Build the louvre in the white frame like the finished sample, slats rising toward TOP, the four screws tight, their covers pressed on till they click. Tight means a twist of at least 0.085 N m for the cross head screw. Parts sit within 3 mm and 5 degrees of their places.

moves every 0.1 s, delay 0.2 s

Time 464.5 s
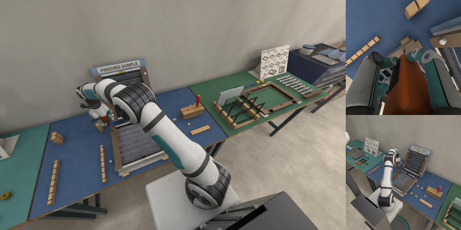C550 R390661379495600503591503541040t500474645i529484647m520521644r493528643l481504642e472563322

hold
Ri463519476l527495484
hold
hold
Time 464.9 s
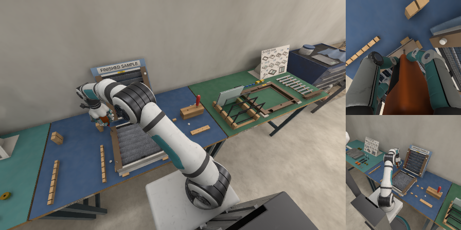C550 R390660379495600502591503540040t500474645i529484647m520521644r493527643l481503642e472563322

hold
Ri463520475r506473486l526494484
R502499499
R502485500
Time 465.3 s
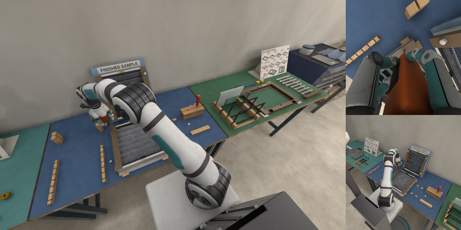C550 R390660379495600502591503541040t500474645i529483647m521521644r494527643l482503642e472563322

R501472500
R501472500m479478482r508471483l527498481
R502482498
Ri463517476m481477483r510472483l528499481
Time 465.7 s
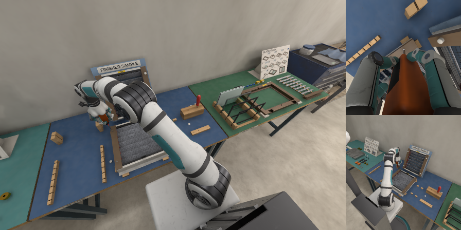C550 R390655379495600502591503540039t500473646i529485647m519521644r492527644l481502643e473561321

hold
Ri463516476m484476483r512473483l528500481
hold
R505498493
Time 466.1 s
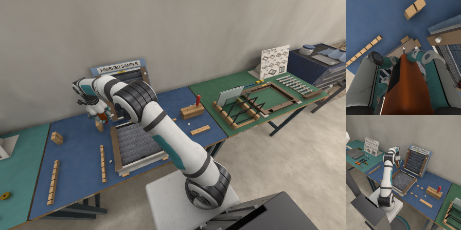C550 R390653379496600502592503540039t500473646i529485647m517522644r490526644l480502643e473560321

R509498484
R513497472
R517496461i463515476m484476483r513474483l528501481
R520496455
